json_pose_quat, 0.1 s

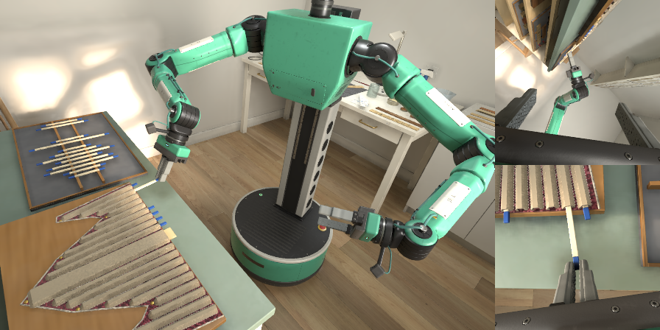R 669 -156 54, 49 -5 -87, -11 -99 0, 7. L 566 337 126, 26 -96 -8, 57 8 82, 110. Base. Camera 1116 455 628, -69 -45 -57, -59 80 8
{"right": {"position": [0.669, -0.156, 0.054], "rotation": [0.014, 0.965, -0.051, 0.257], "gripper": 0.007}, "left": {"position": [0.566, 0.337, 0.126], "rotation": [0.667, 0.668, 0.308, -0.116], "gripper": 0.110}, "base": [0.000, 0.000, 0.000]}

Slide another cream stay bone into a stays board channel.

{"right": {"position": [0.709, -0.160, 0.056], "rotation": [0.013, 0.965, -0.051, 0.259], "gripper": 0.000}, "left": {"position": [0.566, 0.337, 0.127]}}
